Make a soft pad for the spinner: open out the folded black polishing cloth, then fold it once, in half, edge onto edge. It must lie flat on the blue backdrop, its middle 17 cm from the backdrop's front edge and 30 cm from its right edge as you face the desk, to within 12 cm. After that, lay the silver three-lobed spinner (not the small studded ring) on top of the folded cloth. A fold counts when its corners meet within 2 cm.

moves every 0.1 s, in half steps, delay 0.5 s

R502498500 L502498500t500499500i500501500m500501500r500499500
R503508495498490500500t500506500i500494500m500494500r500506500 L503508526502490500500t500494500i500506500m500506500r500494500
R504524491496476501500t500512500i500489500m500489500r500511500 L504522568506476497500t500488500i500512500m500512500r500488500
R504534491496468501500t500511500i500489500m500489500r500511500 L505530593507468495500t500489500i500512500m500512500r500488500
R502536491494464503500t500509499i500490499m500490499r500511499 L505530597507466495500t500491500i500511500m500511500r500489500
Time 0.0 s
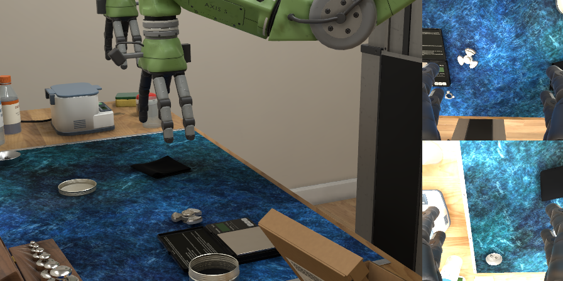C516 R447558622500600500538500407126t518426647i518574647m482574647r482426647e516511592 L478571522500600500462500593126t518574647i518426647m482426647r482574647e550525499

R502536489494464503500t500506500i500489500m500489500r500511500 L504530591507464495500t500494500i500511500m500511500r500489500
R504536487494466501500t500505500i500489500m500489500r500511500 L505530584509464494500t500495500i500511500m500511500r500489500
R504534487494464501500t500506500i500488500m500488500r500512500 L504528579509464494500t500495500i500511500m500511500r500489500
R504536489496464503500t500507500i500489500m500489500r500511500 L503526573509464496500t500493500i500511500m500511500r500489500
R504536489496466503500t500508500i500489500m500489500r500511500 L504526566509464496500t500492500i500511500m500511500r500489500
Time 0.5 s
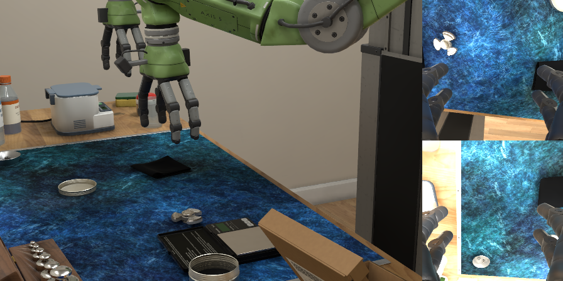C516 R447565621500600497557497418106t518439647i518561647m482561647r482439647e517513591 L479577539503600504443499582105t518561647i518440647m482440647r482560647e545527504

R504536487494466503500t500508500i500488500m500488500r500512500 L505526560509464496500t500491500i500512500m500512500r500488500
R504534489494464503500t500508500i500488500m500488500r500512500 L502524555509464496500t500491500i500512500m500512500r500488500
R504536489494464501500t500509500i500490500m500490500r500506500 L501524549509464494500t500491500i500512500m500512500r500488500
R502534489494464501500t500509500i500495500m500495500r500505500 L500524543507466495500t500492500i500512500m500512500r500488500
R504536487494464503500t500511500i500497500m500497500r500504500 L501522536508466497500t500490500i500512500m500512500r500488500
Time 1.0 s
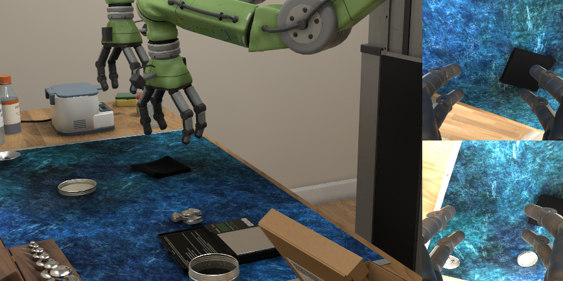C516 R447575618501600492581494442079t518449647i518544647m482544647r482456647e517516591 L479585561506599512419498559078t518551647i518456647m482456647r482544647e540528512

R504534489496466503500t500504500i500493499m500493499r500508499 L499520531508474499500t500488500i500506500m500506500r500494500
R504536489496466501500t500515497i500476493m500476493r500525493 L500520524506484499500t500488500i500505500m500505500r500495500
R502536489494464503500t500504500i500500499m500500499r500500499 L500518520504488499500t500491500i500502500m500502500r500498500
R502536489494464503500i500506501m500506501r500494501 L501518516502490500500t500491497i500516495m500516495r500484495
R504524491496476503500 L500512510502494502500t500497500i500501500m500501500r500499500
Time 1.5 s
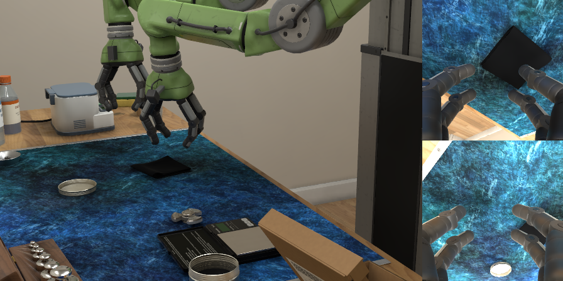C516 R448587614504599487597493476050t518465647i518532647m482532647r482468647e516518591 L479593575506598521404500527043t518535647i518476647m482476647r482524647e538528516

R503508495498490502500 L501506504t500495499i500506498m500506498r500494498
Lt500499501i500493502m500493502r500507502
hold
Ri500501500m500501500
hold
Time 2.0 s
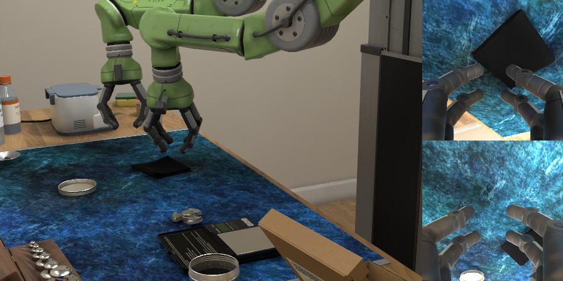C516 R448595612507598484600494504043t518470647i518529646m482529646r482471646e514520592 L478598580505597524402500519022t518522646i518484645m482484645r482516645e537528519

hold
R504498499 L504498497
hold
hold
L504500499
L504512499
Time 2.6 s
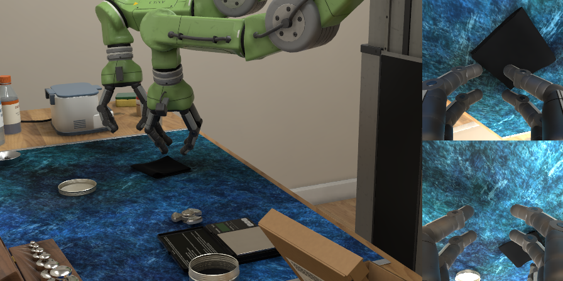C516 R448595612506599484600494504044t518470647i518530646m482530646r482470646e514521592 L478598580504597524402500519026t518521646i518479647m482479647r482521647e537528519

L506526499
L506528499
L504522499
L502518500
L504514499e498506502
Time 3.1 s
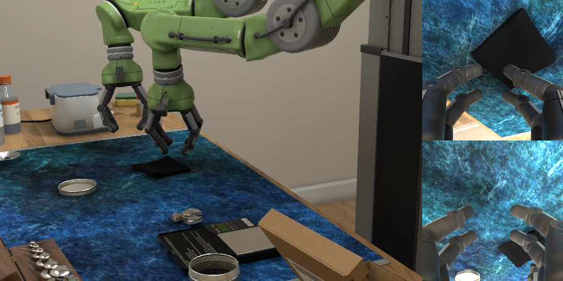C516 R448595612506599484600494504044t518470647i518530646m482530646r482470646e514521592 L478599580504597524402500519026t518521646i518479647m482479647r482521647e537529518

Re496494501 L502506500e500506500
Le500504500
hold
hold
L502502500
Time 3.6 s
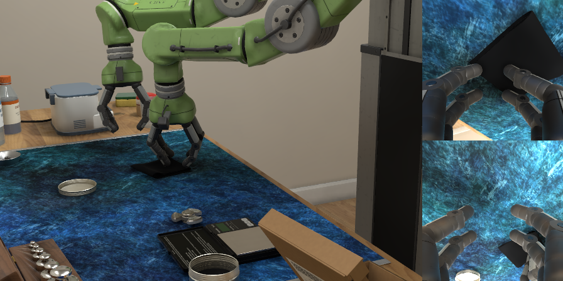C516 R448595612506599484600494504044t518470647i518530646m482530646r482470646e514521592 L479605580505597524402500519026t518521646i518479647m482479647r482521647e537529519

L504504499
hold
hold
hold
Lt500495500i500504500m500505500r500495500
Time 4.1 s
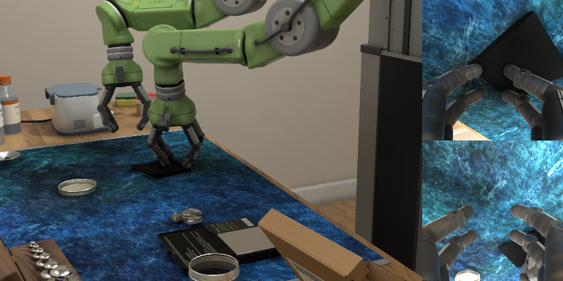C516 R448595612506599484600494504044t518470647i518530646m482530646r482470646e514520592 L479606580505597524402500519026t518521646i518479646m482479647r482521647e537530519

hold
Lt500495500m500505500r500495500
Lt500495500i500504501m500505500r500495500
Lt500495500m500505500r500495500
Lt500495500i500504501m500505500r500495500
L502502498t500495500i500505500m500505500r500495500
Lt500495500i500505500m500505500r500495500
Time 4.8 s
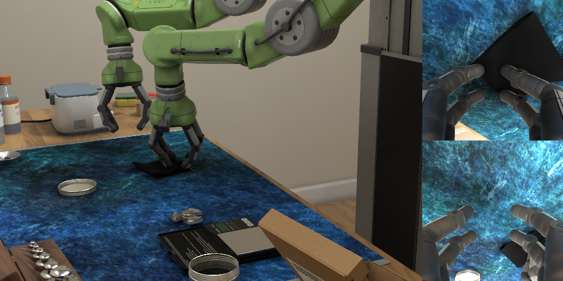C516 R448595612506599484600494504044t518470647i518530646m482530646r482470646e514520592 L479606580505597524402500519018t518516647i518482646m482483647r482517647e537530519

Lt500495500i500505500m500505500r500495500
Lt500495500i500505500m500506500r500494500
Lt500494500i500505500m500506500r500494500
Lt500494499i500505500m500507499r500493499
Lt500496498i500505498m500507497r500493497
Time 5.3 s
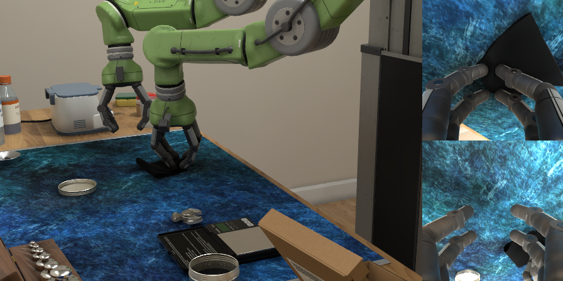C516 R448595612506599484600494504044t518470647i518530646m482530646r482470646e514520592 L479606580505597524402500519005t518509647i518488646m482490647r482510647e537530519

Lt500489494i500515493m500516492r500484492
Lt500483491i500524488m500524487r500477487
Lt500481490i500526487m500526485r500474485
hold
hold
hold
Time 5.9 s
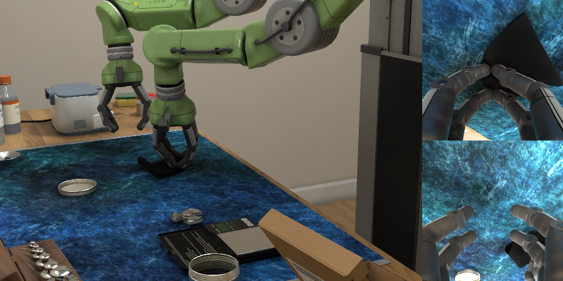C516 R448595612506599484600494504044t518470647i518530646m482530646r482470646e514520592 L479605580504597524402500519000t518505647i518490647m482495647r482505647e537530519

R502494498 L502498500
R502480498e496482501 L502484500e500488500
R502464500e496468501 L504466497e502478500
R502456500e498464500 L502458498e502470500
R504462499e498468500 L502462500e500468500
R504468499e496470501 L504468499e498468502
R504470499e496470501 L502470500e498468502
R502470500e496472501 L502472498e498470500
R502480500e496474501 L502480498e496470503
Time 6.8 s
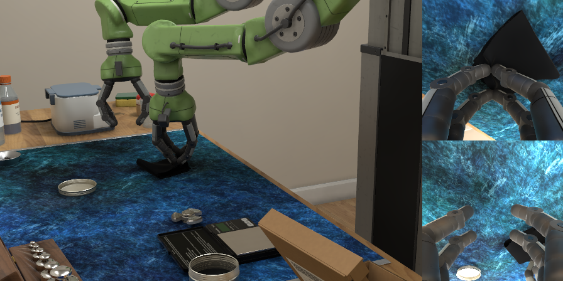C516 R448590612506598484600494504044t518470647i518530646m482530646r482470646e514514592 L479601579504597524402500519000t518505647i518490647m482495647r482505647e537526518

Re494486501 Le496480503
L502498500
R502498498500500500500
hold
hold
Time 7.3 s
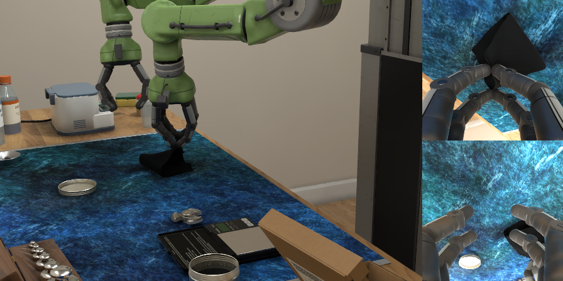C516 R448581612506599484600494504044t518470647i518530646m482530646r482470646e514506592 L479592579505597524402500519000t518505647i518490647m482495647r482505647e537518519

R506504497 L486472490500494500500
R507510493500498500500 L468446483500490500500
R506512491 L462438481500488500500
R505512493 L463444478500488500500
R505512493500498502500 L468450479500488500500
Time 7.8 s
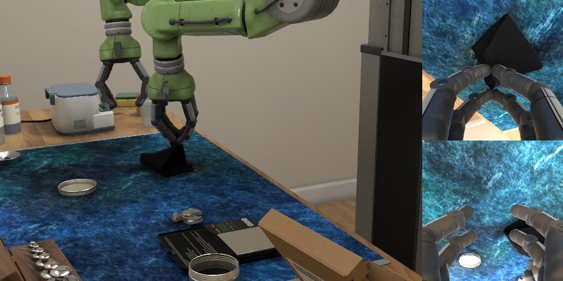C516 R448581612507598484600494505044t518470647i518530646m482530646r482470646e514506592 L479592579504597524402500519000t518505647i518490647m482495647r482505647e537517519

R505512493 L472458483500488500500
R507512493500498500500 L477470486500486500500
R507512493500498500500 L481480485498482500500
R505512493 L485488484498474500500
R505512493500498502500 L487492486500466500500
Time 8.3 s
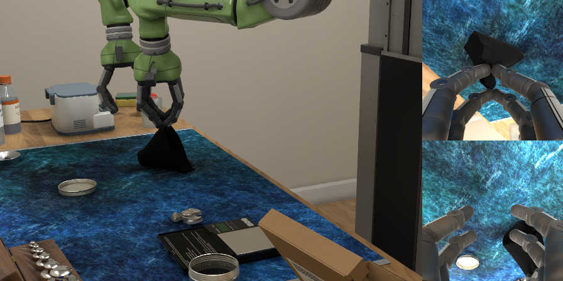C516 R449585610507598484600494506044t518470647i518530646m482530646r482470646e515507591 L469578575502597525400500508000t518505647i518490647m482495647r482505647e533514517

R507512493 L490496488500462500500
R507512493 L492496487500462500500
R505510493500498500500 L491496485500462500500
R505510493 L491496485500462500500
R507512493 L492498487500462502500
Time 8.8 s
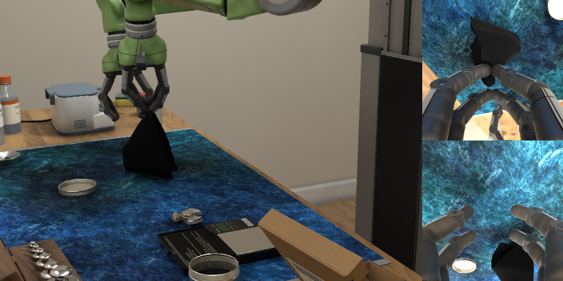C516 R450588609507598484600494507044t518470647i518530646m482530646r482470646e516509591 L464573571498597524400500490000t518505647i518490647m482495647r482505647e532514516

R507514493500498500500 L494498487500462502500
R505512493 L497498486500462500500
R505512493498498502500 L498496488500462500500
R507512493 L500498488500462500500
R507512493500498502500 L502498487500462500500
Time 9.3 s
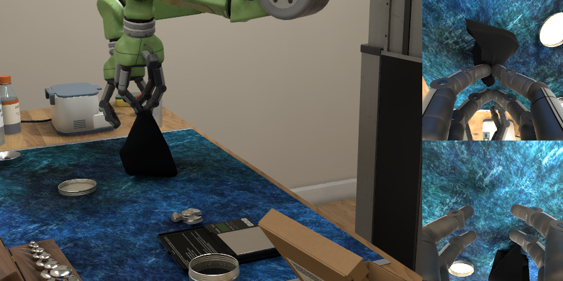C516 R451592607507599484599494509044t518470647i518530646m482530646r482470646e516510590 L460573567488597521412500452000t518505647i518490647m482495647r482505647e534515514

R505512493 L504498487498462500500
R505510493 L504498489500466500500
R503506495 L503498493500478500500
hold
hold
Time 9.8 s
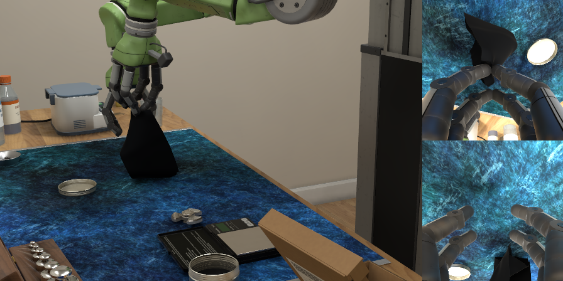C516 R452596605507598484599495511044t518470647i518530646m482530646r482470646e517512590 L459572564482597517432500426000t518505647i518490647m482495647r482505647e536517514

hold
hold
hold
R504506477498492500500t500503500i500498500m500498500r500502500
R504514455494484501500t500502500
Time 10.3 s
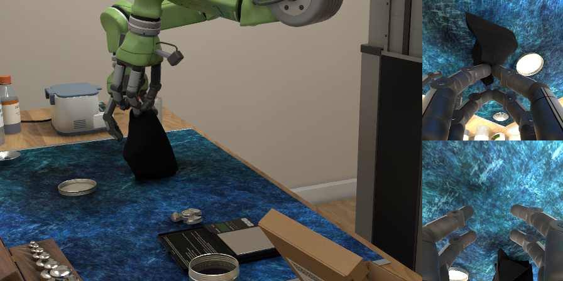C516 R452598604506598484599496511044t518470647i518530646m482530646r482470646e517512589 L459572562479597512449500414000t518505647i518490647m482495647r482505647e537518514

R504518446492482501500t500507498i500490498m500490498r500510498
R505516450492482501500t500502500i500497500m500497500r500503500
R507514452494482501500t500506499i500493499m500493499r500507499
R512510453494484501500t500499501i500502501m500502501r500498501
R516508454494488501500
R516506456
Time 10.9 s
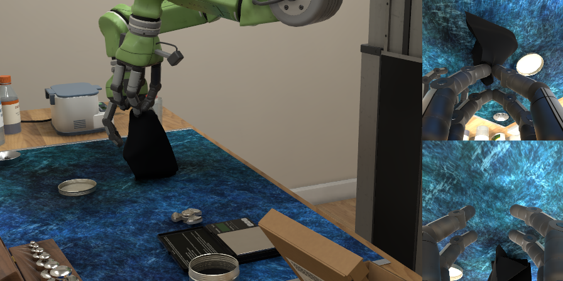C516 R452601597508598481598496520038t518473646i518527646m482527646r482473646e518513588 L459572562479597512449500414000t518505647i518490647m482495647r482505647e537518514

R516504456498498500500
R517504460500498500500
R512502475
hold
hold
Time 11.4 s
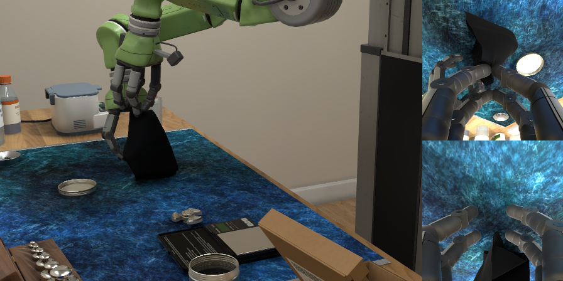C516 R456604583510597478594498533035t518474647i518526646m482526646r482475646e520515586 L459572562479597512449500414000t518505647i518490647m482495647r482505647e537518514

Rt500503500i500498500m500498500r500502500
Rt500505500i500496500m500496500r500504500
Rt500505500i500496500m500496500r500504500
Rt500505500i500496500m500496500r500504500
Rt500505500i500496500m500496500r500504500
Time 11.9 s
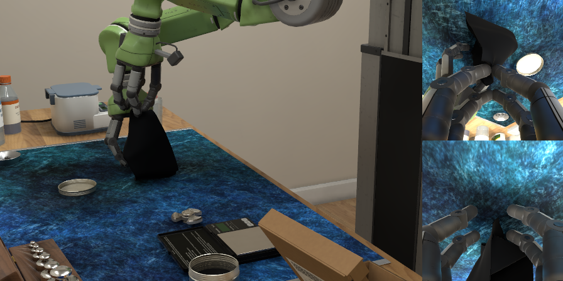C516 R457605579510597478594498533035t518474647i518526646m482526646r482475646e522515584 L459572562479597512449500414000t518505647i518490647m482495647r482505647e537517514

Rt500505500i500496500m500496500r500504500
Rt500505500i500496500m500496500r500504500
Rt500505500i500496500m500496500r500504500
Rt500505500i500496500m500496500r500504500
Rt500505500i500496500m500496500r500504500
